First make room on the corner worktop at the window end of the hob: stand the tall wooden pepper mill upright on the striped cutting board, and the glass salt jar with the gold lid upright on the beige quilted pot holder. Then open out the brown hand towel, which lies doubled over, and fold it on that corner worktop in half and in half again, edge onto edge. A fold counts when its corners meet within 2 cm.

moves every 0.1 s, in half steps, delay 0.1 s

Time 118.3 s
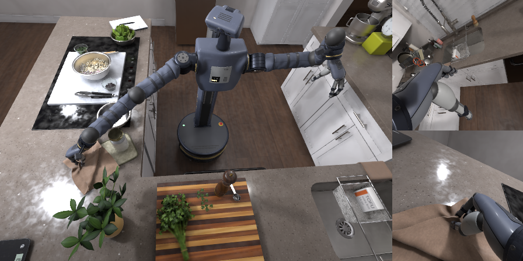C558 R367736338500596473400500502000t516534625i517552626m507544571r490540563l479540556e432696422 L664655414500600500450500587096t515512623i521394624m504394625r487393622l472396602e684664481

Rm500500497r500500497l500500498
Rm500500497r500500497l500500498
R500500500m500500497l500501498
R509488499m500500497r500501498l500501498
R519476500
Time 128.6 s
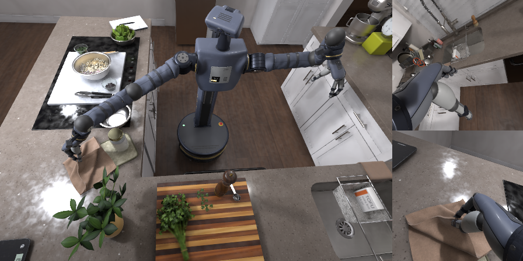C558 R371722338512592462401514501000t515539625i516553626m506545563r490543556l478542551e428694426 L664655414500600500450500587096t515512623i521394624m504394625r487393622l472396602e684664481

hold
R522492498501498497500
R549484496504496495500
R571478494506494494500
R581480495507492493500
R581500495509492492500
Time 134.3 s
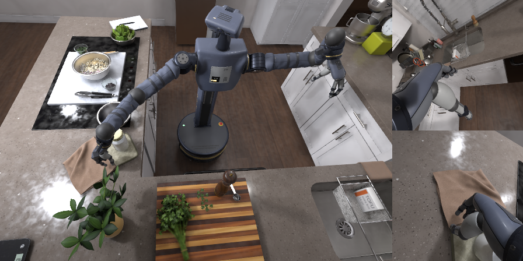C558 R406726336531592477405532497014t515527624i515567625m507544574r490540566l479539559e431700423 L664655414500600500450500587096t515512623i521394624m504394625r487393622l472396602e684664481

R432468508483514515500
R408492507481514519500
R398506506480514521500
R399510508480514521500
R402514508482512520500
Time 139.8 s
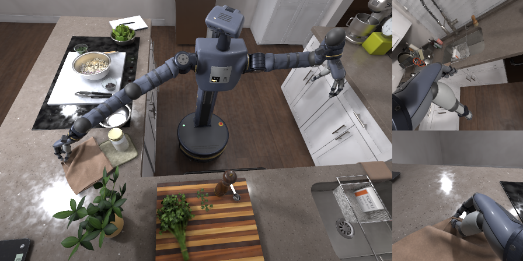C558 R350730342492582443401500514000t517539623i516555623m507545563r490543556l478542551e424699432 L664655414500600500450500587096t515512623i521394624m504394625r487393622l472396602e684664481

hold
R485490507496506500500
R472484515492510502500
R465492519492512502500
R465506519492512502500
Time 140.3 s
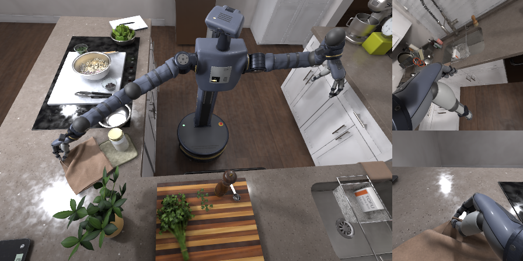C558 R347729343489580441402500518000t517539623i516555623m507545563r490543556l478542551e424698432 L664655414500600500450500587096t515512623i521394624m504394625r487393622l472396602e684664481

R470520516492510502500
R478526514494508501500
R488518507
R495506503
R498500501500502500500
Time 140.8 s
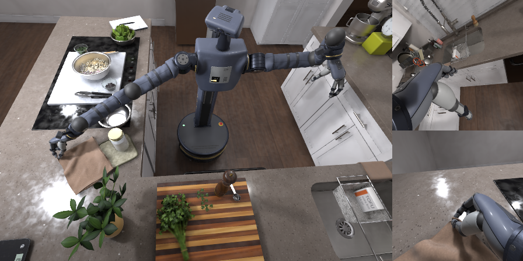C558 R339733346484577438403500525000t516539623i516555623m507545563r490543556l478542551e425699431 L664655414500600500450500587096t515512623i521394624m504394625r487393622l472396602e684664481

hold
hold
R496502505
R493502511
R489504513
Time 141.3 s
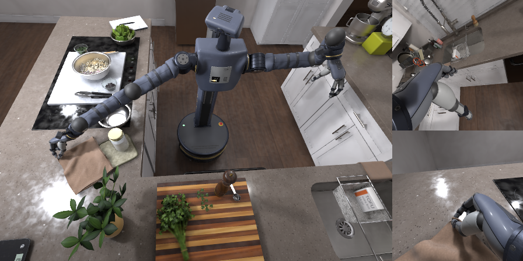C558 R339733347483577438403500526000t516539623i516555623m507545563r490543556l478542551e425699431 L664655414500600500450500587096t515512623i521394624m504394625r487393622l472396602e684664481

R489504513
Rt500510497i501491497m500500502r500499502l500500501
Rt499498500i500502500m500499507r500499504l501498503
Rt499491502i499509502m499500507r500497507l501498507
Rt499489502i499510502m499499508r500498507
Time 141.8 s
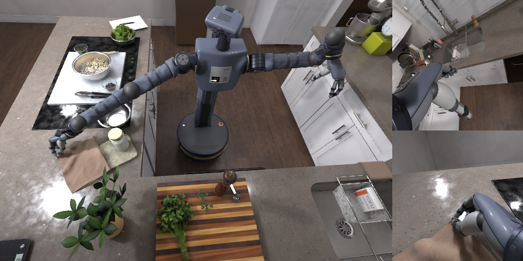C558 R337734349483577438403500526000t516537623i516557624m507544567r490542559l479540554e424699433 L664655414500600500450500587096t515512623i521394624m504394625r487393622l472396602e684664481

hold
Rt499497500i499502500m500499503l500500502
Rm500500502r500500502
hold
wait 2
R501474502t500498500i500502500
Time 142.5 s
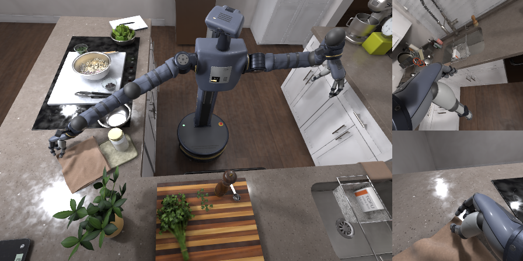C558 R337734349483577438403500526011t514528624i515565625m506543574r490540566l479539559e424699433 L664655414500600500450500587096t515512623i521394624m504394625r487393622l472396602e684664481

R505450504500496500500
R524438504500484500500
R548442499501470502500t501499500
R575460492504454502500e463494577
R593480488505442501500e465484577
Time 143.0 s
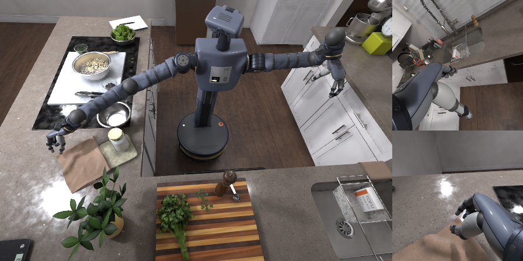C558 R343722349489577437401499515014t515526624i515567625m506543575r490540566l479539559e419699441 L664655414500600500450500587096t515512623i521394624m504394625r487393622l472396602e684664481

R603492484504436500500
R604496483504436500500
R606504485504438500500
R606512485504440500500
R601518485504446500500
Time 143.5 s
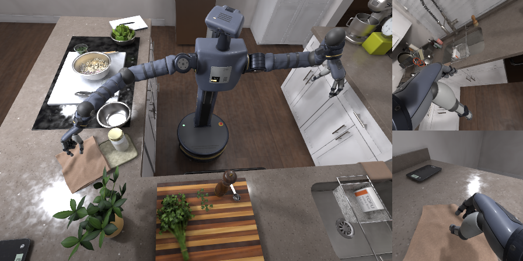C558 R370720346521580444408498462014t515526624i515567625m506543575r490540566l479539559e412694457 L664655414500600500450500587096t515512623i521394624m504394625r487393622l472396602e684664481

R595520487504450500500
R579518487503460501500
R559516490502470499500
R533510496502482499500
R512502500
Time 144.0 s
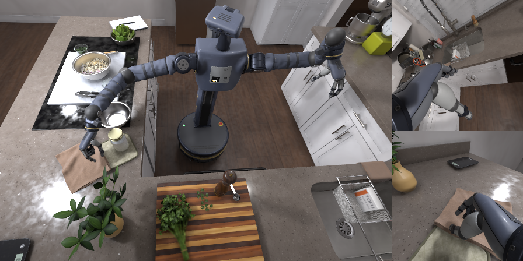C558 R394725343541582460430500429014t515526624i515567625m506543575r490540566l479539559e413696457 L664655414500600500450500587096t515512623i521394624m504394625r487393622l472396602e684664481

hold
hold
R501516497502506496500t500498500i500502500
R502530496505512490500
R504538495509512488500
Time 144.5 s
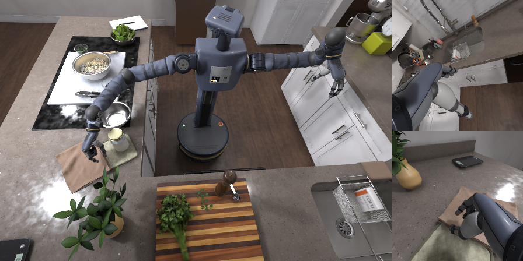C558 R395726343542582461431501428015t515526624i515567625m506543575r490540566l479539559e413697457 L664655414500600500450500587096t515512623i521394624m504394625r487393622l472396602e684664481

R502534496507512489500
R502520499
R502506499502502499500
hold
R500500500
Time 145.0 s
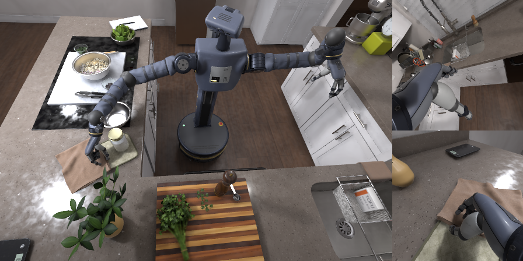C558 R396733342545580461426510434017t515524624i515569625m506543575r490540566l479539559e414700455 L664655414500600500450500587096t515512623i521394624m504394625r487393622l472396602e684664481

hold
R499504503
R501506502498500501500
R501506502498500504500
R501508502498500504500
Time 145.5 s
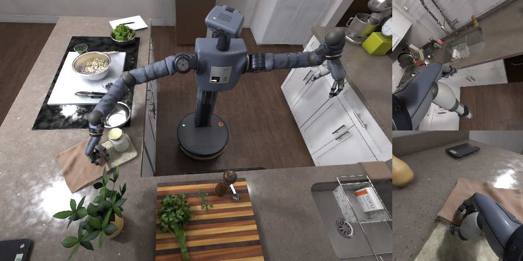C558 R396734342545580461426509433017t515524624i515569625m506543575r490540566l479539559e414700455 L664655414500600500450500587096t515512623i521394624m504394625r487393622l472396602e684664481

R500508500
R500508500
R500508500
R500510500
R500508500
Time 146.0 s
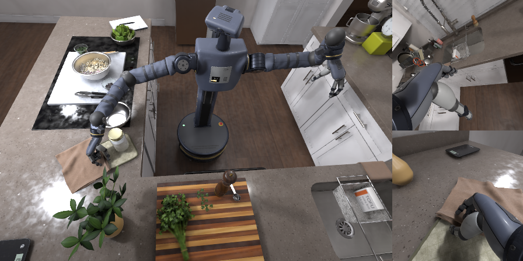C558 R396736342544581460426507433017t515524624i515569625m506543575r490540566l479539559e414700456 L664655414500600500450500587096t515512623i521394624m504394625r487393622l472396602e684664481

R500508500
R500512500
R499500498t499500500
R502500499t498500500i499501500
hold
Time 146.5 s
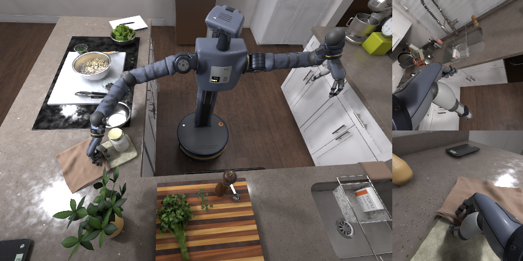C558 R396736343544581460426507433016t516524624i515569625m506543575r490540566l479539559e414701456 L664655414500600500450500587096t515512623i521394624m504394625r487393622l472396602e684664481

hold
hold
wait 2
R500500500t499504500i500497500
R499500498i500496500
Rt500505500i500496500
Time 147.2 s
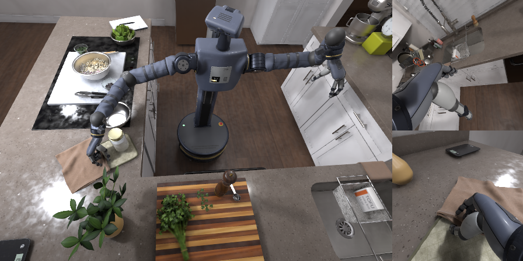C558 R396736342544581460426508433016t515525624i515569625m506543575r490540566l479539559e414700456 L664655414500600500450500587096t515512623i521394624m504394625r487393622l472396602e684664481

R498500497t500505500i500495500
Ri501495500
R499502498t500504500i501494500
R497502499t499504500i500494500
Rt499505500i500494500
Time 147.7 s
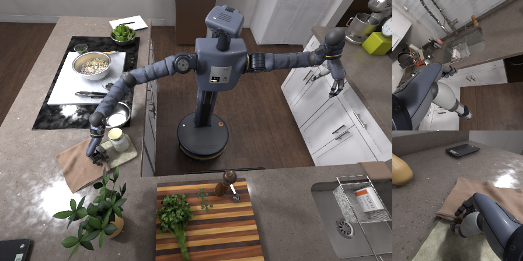C558 R396736342544581460426507433007t516531625i516564626m506543575r490540566l479539559e414701455 L664655414500600500450500587096t515512623i521394624m504394625r487393622l472396602e684664481

Rt499506499i501492499
Rt499506499i501491499
Rt499506499i501496499
Rt499505500
Rt499504500
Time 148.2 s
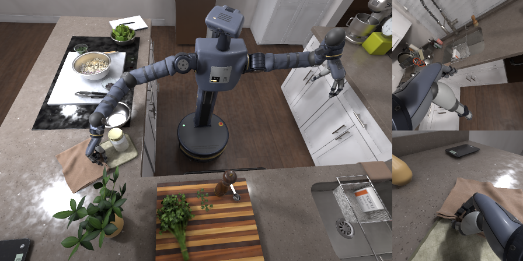C558 R395736342544581460426507433000t516537624i516559627m506543575r490540566l479539559e414701455 L664655414500600500450500587096t515512623i521394624m504394625r487393622l472396602e684664481

R502502499t499505500
Rt499507500
Rt499507499i500496499
Rt499507499
Rt499508497i501490497m500500499r500500499
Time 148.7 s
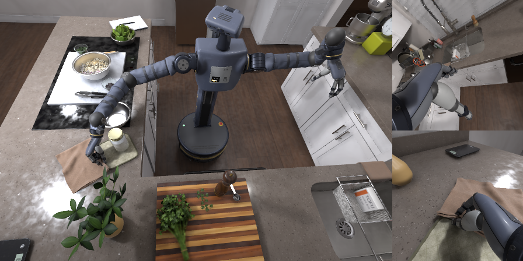C558 R395736342544581460426507433000t516541626i515561627m506543575r490540566l479539559e414701455 L664655414500600500450500587096t515512623i521394624m504394625r487393622l472396602e684664481

R498494504502498499500t501516494i503482494m500500497r500500497l500500498
R492478514502494496500t502525490i505473490
R488462519501490495500t501522492i504476491m500500497r500500497l501500497
R487458522501490495500t501516495i503483495m500500497r500500497
R493468516501492495500t500513495i502485495m500500497r500500497l501501498
Rt500514495i502484495m500500497r500500497l500500498
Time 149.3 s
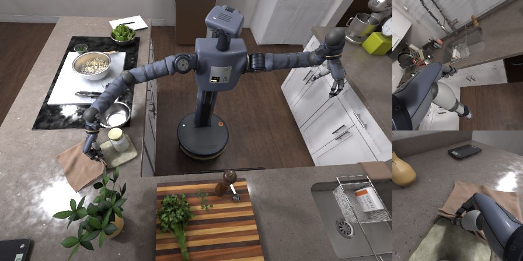C558 R394730345549580464430511429000t516542626i516559627m506544570r490540562l479539556e413698456 L664655414500600500450500587096t515512623i521394624m504394625r487393622l472396602e684664481

R500496500m500500497r500500497l500500498
Rm500500497l500500498
Rm500500497r500501498l500501498
Rm500500497l500501498
R499500503r500501499
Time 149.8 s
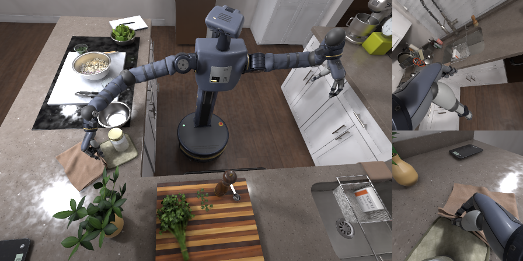C558 R393728346550579465431512428000t516541626i516558627m506544566r490540558l479540553e413698456 L664655414500600500450500587096t515512623i521394624m504394625r487393622l472396602e684664481

R494494518502496499500m500501498r499501499l500501499
R489486540503490501500l500501499
R486482551503488501500r500501499
R488480549503488498500r500501499e485426537
R490482546503488498500t500516495r500502499e491398527
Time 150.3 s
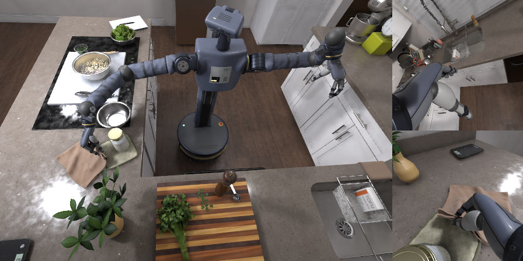C558 R391726353552580469435513425000t516541626i516558627m506545563r490541557l478542551e411692461 L664655414500600500450500587096t515512623i521394624m504394625r487393622l472396602e684664481

R487478552503486498500i503484495e498388524
R485476560503484498500
R482472563503486498500t501518494i503482494
R486478558503486498500t500517495i502484495
R490488537
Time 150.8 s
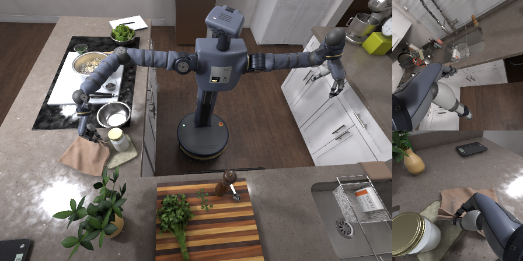C558 R388719369556580479446516417000t516541626i516558627m506545563r490543556l478542551e411667470 L664655414500600500450500587096t515512623i521394624m504394625r487393622l472396602e684664481

R497496514502496499500
hold
hold
R500500500
hold
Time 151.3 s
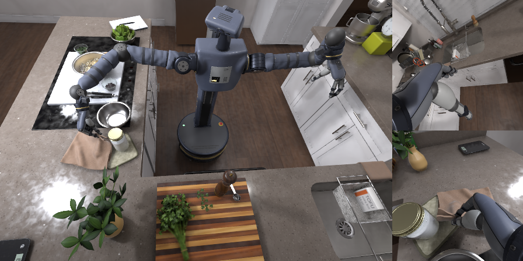C558 R387718373557580482449518416000t516541626i516558627m506545563r490543556l478542551e411667471 L664656414500600500450500587096t515512623i521394624m504394625r487393622l472396602e684664481

hold
hold
hold
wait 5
R504488476497502502500
R511478453494502506500
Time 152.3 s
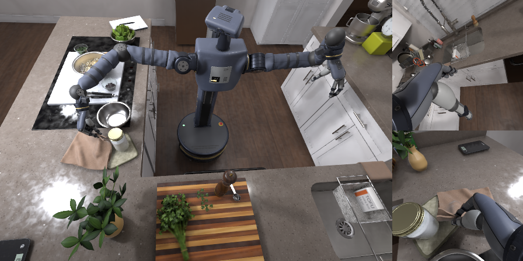C558 R387718372557580482449517416000t516541626i516558627m506545563r490543556l478542551e411667471 L664655414500600500450500587096t515512623i521394624m504394625r487393622l472396602e684664481

R513478445493502507500e500520477
R513480448493504507500e501518478
R513478448491504505500e504508476
R514482447490504506500e505488466
R517486443490504506500e510472463
